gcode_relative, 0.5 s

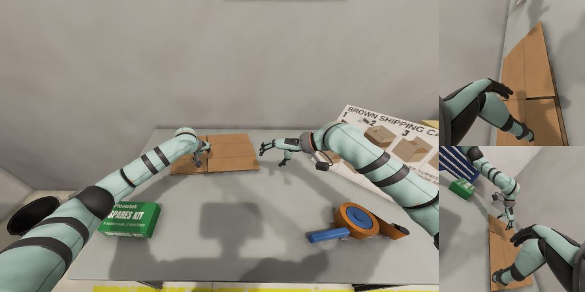R 524 -186 185, 14 24 -96, 48 83 27, 63, tips 13 2 104, 18 77 105, 3 77 105. L 638 84 87, 22 26 -94, -75 66 0, 74, tips 13 4 105, 18 -83 106, 4 -83 105. Base. Head 0 33. Camera 158 0 564, 75 0 -66, 0 -100 0

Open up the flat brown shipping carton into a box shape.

T1 G91 G1 X-0.3 Y0.5 Z0.2
T2 G91 G1 X-0.2 Y0.4 Z0.1 A0.0 B0.0 C0.0 S74.7
M100 (base) 11.1 49.3 0.2
